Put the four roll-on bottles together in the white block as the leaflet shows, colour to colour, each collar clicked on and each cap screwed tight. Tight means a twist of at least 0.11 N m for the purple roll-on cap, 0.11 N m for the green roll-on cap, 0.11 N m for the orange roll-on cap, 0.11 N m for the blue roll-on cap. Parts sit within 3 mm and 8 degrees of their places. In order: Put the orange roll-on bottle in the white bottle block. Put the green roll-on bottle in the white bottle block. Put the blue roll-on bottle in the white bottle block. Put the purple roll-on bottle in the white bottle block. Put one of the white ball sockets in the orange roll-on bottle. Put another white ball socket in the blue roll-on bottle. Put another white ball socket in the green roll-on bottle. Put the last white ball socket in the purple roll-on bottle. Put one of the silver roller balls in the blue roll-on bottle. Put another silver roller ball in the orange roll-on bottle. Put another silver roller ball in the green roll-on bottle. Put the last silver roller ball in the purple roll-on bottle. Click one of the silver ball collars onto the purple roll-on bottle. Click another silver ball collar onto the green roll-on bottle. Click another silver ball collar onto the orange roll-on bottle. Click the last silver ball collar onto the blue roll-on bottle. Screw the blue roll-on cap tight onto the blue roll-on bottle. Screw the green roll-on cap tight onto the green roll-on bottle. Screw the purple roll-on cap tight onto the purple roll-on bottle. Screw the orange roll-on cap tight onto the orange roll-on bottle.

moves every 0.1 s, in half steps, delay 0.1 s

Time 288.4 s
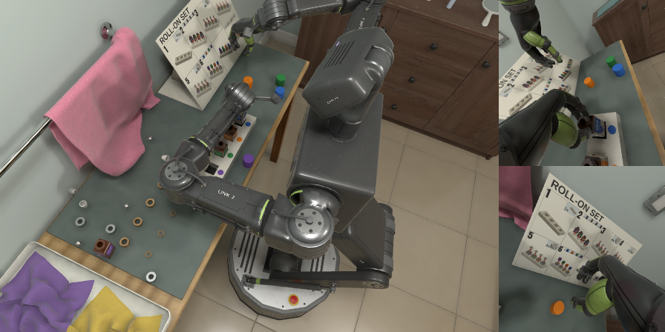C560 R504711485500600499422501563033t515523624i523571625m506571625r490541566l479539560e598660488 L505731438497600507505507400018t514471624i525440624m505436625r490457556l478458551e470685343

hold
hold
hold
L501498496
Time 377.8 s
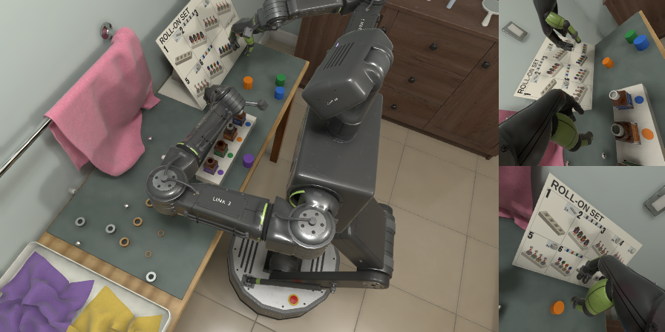C560 R504711485500600499422501563033t515523624i523571625m506571625r490541566l479539560e598660488 L485725428475597506509508401023t515480625i515427625m507457574r490460566l479461560e465677333

L452514454500522523500
L450516454501522521500
L452518454503522521500
L454522453503522521500
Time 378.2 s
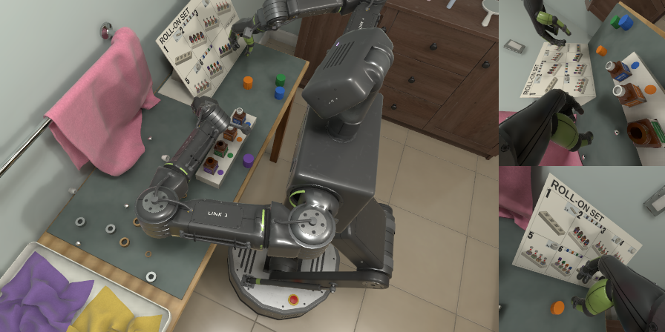C560 R504711485500600499422501563033t515523624i523571625m506571625r490541566l479539560e598660488 L473728418461591512490509401023t515480625i515427625m507457574r490460566l479461560e462676319

L454524453503522521500
L450524454502522523500
L451522452500522523500
L451522452501522521500
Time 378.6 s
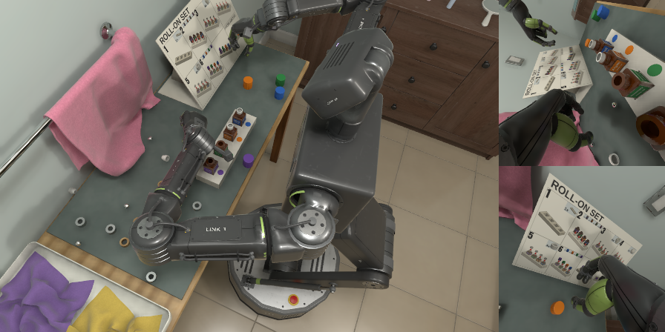C560 R504711485500600499422501563033t515523624i523571625m506571625r490541566l479539560e598660488 L462733409449583521472507404023t515480625i515427625m507457574r490460566l479461560e462677305

L449528456503522521500
L452538461503522521500
L459548469502518517500
L466550479501514513500
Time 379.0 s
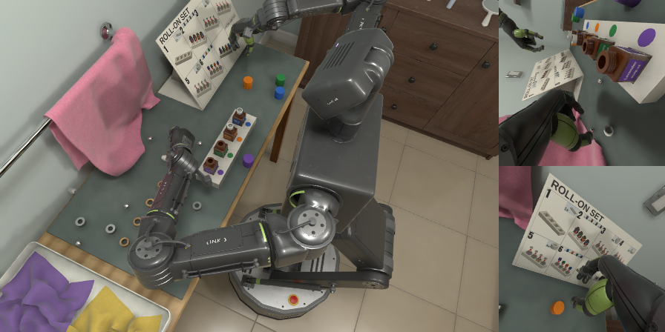C560 R504711485500600499422501563033t515523624i523571625m506571625r490541566l479539560e598660488 L451740401440574531456503410023t515480625i515427625m507457574r490460566l479461560e463678294

L478538488500510508500
L489524495500506506500
L496510499
L501502498
